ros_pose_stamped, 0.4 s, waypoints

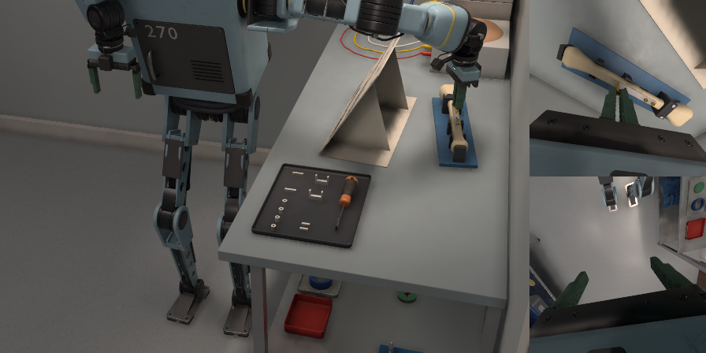R 278 -111 203, 0 0 -100, 0 100 0, 110. L -31 749 122, -1 0 -100, -90 -44 1, 8. Base. Camera 1792 782 1060, -79 -26 -55, -29 96 -2
right_pose: {position: {x: 0.2776, y: -0.1106, z: 0.2031}, orientation: {x: 0.000, y: 1.000, z: 0.001, w: 0.000}}
right_gripper: {position: 0.1100}
left_pose: {position: {x: -0.0314, y: 0.7485, z: 0.1224}, orientation: {x: 0.849, y: -0.529, z: -0.003, w: 0.002}}
left_gripper: {position: 0.0078}
base: {forward: 0.0000, left: 0.0000, turn_left: 0.000}

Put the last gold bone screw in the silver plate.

right_pose: {position: {x: 0.2780, y: -0.1106, z: 0.2033}, orientation: {x: 0.000, y: 1.000, z: 0.000, w: 0.000}}
left_pose: {position: {x: -0.0554, y: 0.7490, z: 0.1078}, orientation: {x: 0.869, y: -0.495, z: -0.003, w: 0.002}}
left_gripper: {position: 0.0000}
base: {forward: 0.0001, left: -0.0001, turn_left: 0.000}
